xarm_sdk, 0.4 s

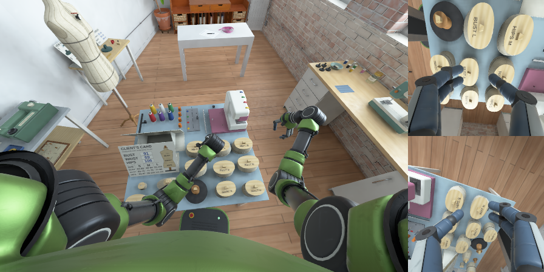R 612 -410 380, 0 0 -100, -82 -58 0, 44, tips 0 -31 146, 12 30 147, -12 30 147. L 479 -1 301, -3 0 -100, 98 21 -3, 45, tips 0 32 146, 12 -31 147, -12 -30 147. Base. Camera 103 4 1094, 52 5 -85, 9 -100 0
right.set_servo_cartesian([612.3, -409.9, 379.5, 180.0, 0.0, -54.8])
right.set_gripper_position(297)
right.move_thumb(0.0, -31.2, 145.5)
right.move_index(11.5, 30.0, 146.6)
right.move_middle(-11.5, 30.0, 146.6)
left.set_servo_cartesian([479.3, -1.0, 301.5, -178.4, -0.1, 102.0])
left.set_gripper_position(304)
left.move_thumb(0.0, 31.8, 145.5)
left.move_index(11.5, -30.7, 146.9)
left.move_middle(-11.5, -30.1, 146.9)
base.move(0.0, 0.0, 0.0)

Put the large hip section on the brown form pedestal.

right.set_servo_cartesian([612.2, -409.8, 379.6, 180.0, 0.0, -54.8])
right.set_gripper_position(300)
right.move_thumb(0.0, -31.8, 146.0)
right.move_index(11.5, 30.3, 146.7)
right.move_middle(-11.5, 30.3, 146.7)
left.set_servo_cartesian([507.8, -14.3, 326.6, -178.7, 0.1, 101.5])
left.set_gripper_position(305)
left.move_thumb(0.0, 32.1, 145.5)
left.move_index(11.5, -30.0, 146.8)
left.move_middle(-11.5, -30.1, 146.8)
base.move(0.1, 0.0, 0.0)
